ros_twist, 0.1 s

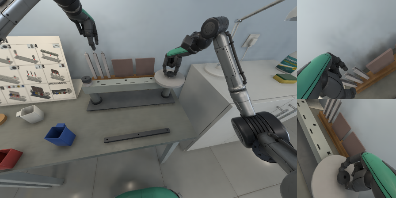R 614 -183 159, 0 -1 -100, 83 56 -1, 5, tips -3 33 124, 32 61 125, 7 45 74, -10 41 65, -22 39 59. L 733 158 247, 0 0 -100, -100 -1 0, 31, tips 15 -15 124, 15 -78 125, 6 -43 74, -10 -40 66, -21 -39 60. Base. Head -8 30. Camera 216 -12 415, 67 -12 -73, -13 -99 4

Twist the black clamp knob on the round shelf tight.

right_twist: {linear: {x: 0.000, y: 0.000, z: 0.000}, angular: {x: 0.00, y: 0.00, z: 0.00}}
right_gripper: {position: 0.000}
right_thumb: {thumb_x: 0.010, thumb_y: -0.005, thumb_z: -0.004}
right_index: {index_x: -0.011, index_y: 0.018, index_z: 0.001}
right_middle: {middle_x: 0.000, middle_y: 0.000, middle_z: 0.000}
right_ring: {ring_x: 0.000, ring_y: 0.000, ring_z: 0.000}
right_little: {little_x: 0.000, little_y: 0.000, little_z: 0.000}
left_twist: {linear: {x: 0.000, y: 0.000, z: 0.000}, angular: {x: 0.00, y: 0.00, z: 0.00}}
left_gripper: {position: 0.031}
left_thumb: {thumb_x: 0.000, thumb_y: 0.000, thumb_z: 0.000}
left_index: {index_x: 0.000, index_y: 0.000, index_z: 0.000}
left_middle: {middle_x: 0.000, middle_y: 0.000, middle_z: 0.000}
left_ring: {ring_x: 0.000, ring_y: 0.000, ring_z: 0.000}
left_little: {little_x: 0.000, little_y: 0.000, little_z: 0.000}
cmd_vel: {linear: {x: 0.000, y: 0.000}, angular: {z: 0.00}}
head: {pan: 0.00, tilt: 0.00}
